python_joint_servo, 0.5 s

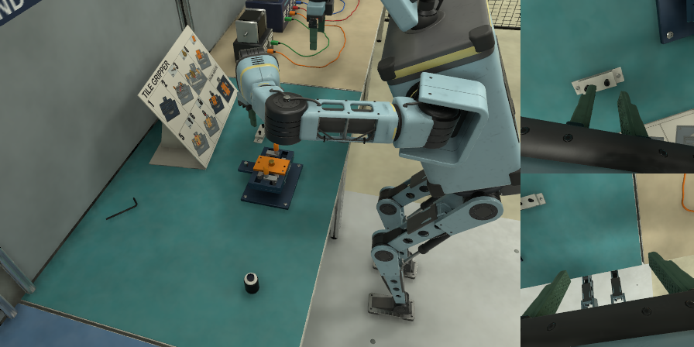R joints 139 36 -82 112 -65 103 -101, 410 -140 255, 0 0 -100, 0 -100 0, 110. L joints 123 21 -96 85 96 -87 32, 549 84 74, 0 0 -100, 52 85 0, 32. Torso joints 401. Base. Camera 176 1073 880, 26 -66 -70, -95 -30 -7
right.servo_j([2.429, 0.635, -1.423, 1.947, -1.135, 1.794, -1.757])
right.gripper.move(0.110)
left.servo_j([2.140, 0.370, -1.677, 1.482, 1.667, -1.513, 0.559])
left.gripper.move(0.032)
torso.move(0.401)
base.move(0.000, 0.000, 0.000)

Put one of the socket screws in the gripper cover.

right.servo_j([2.429, 0.634, -1.423, 1.946, -1.135, 1.794, -1.757])
left.servo_j([2.102, 0.370, -1.688, 1.480, 1.634, -1.478, 0.577])
left.gripper.move(0.024)
